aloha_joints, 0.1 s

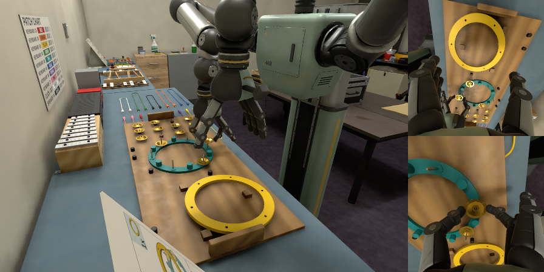R joints 110 6 -110 106 -67 16 24, 436 26 877, -3 1 -100, -97 26 3, 38, tips 0 -29 144, 23 85 142, 0 26 146, -23 85 142. L joints 136 43 -128 107 -77 29 -34, 510 281 1013, 0 0 -100, 100 0 0, 126, tips 0 76 145, 23 -74 147, 0 -74 147, -23 -74 147. Torso joints 660. Base. Camera 769 685 1239, -39 -81 -43, -90 44 0
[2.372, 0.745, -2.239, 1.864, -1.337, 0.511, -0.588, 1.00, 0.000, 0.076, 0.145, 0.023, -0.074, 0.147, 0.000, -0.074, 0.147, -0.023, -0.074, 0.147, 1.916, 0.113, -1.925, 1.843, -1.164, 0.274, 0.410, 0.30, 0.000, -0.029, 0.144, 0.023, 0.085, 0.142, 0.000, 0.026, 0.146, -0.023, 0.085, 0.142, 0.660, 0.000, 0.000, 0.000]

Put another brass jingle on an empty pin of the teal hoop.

[2.372, 0.745, -2.239, 1.864, -1.337, 0.511, -0.588, 1.00, 0.000, 0.076, 0.145, 0.023, -0.074, 0.147, 0.000, -0.074, 0.147, -0.023, -0.074, 0.147, 1.904, 0.111, -1.933, 1.839, -1.158, 0.261, 0.409, 0.18, 0.000, -0.022, 0.143, 0.023, 0.085, 0.142, 0.000, 0.016, 0.144, -0.023, 0.085, 0.142, 0.660, 0.000, 0.000, 0.000]
